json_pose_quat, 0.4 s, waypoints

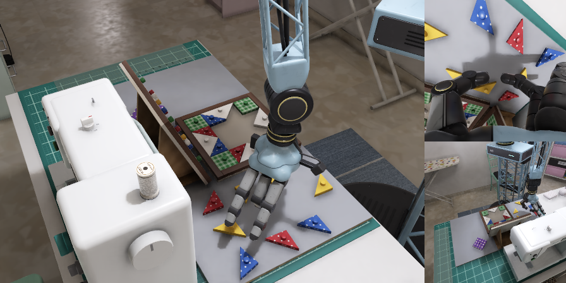R 256 418 75, 1 8 -100, 4 100 8, 21, tips 0 -24 158, 30 123 159, 0 21 160, -30 125 157. Camera 6 1019 863, 41 -60 -69, -84 -55 -2
{"arm": {"position": [0.256, 0.418, 0.075], "rotation": [0.002, 0.018, 0.999, 0.038], "gripper": 0.021, "thumb": [0.000, -0.024, 0.158], "index": [0.030, 0.123, 0.159], "middle": [0.000, 0.021, 0.160], "ring": [-0.030, 0.125, 0.157]}}

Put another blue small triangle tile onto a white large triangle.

{"arm": {"position": [0.233, 0.545, 0.073], "rotation": [-0.010, -0.233, 0.972, 0.039], "gripper": 0.022, "index": [0.030, 0.126, 0.156], "ring": [-0.030, 0.124, 0.158]}}
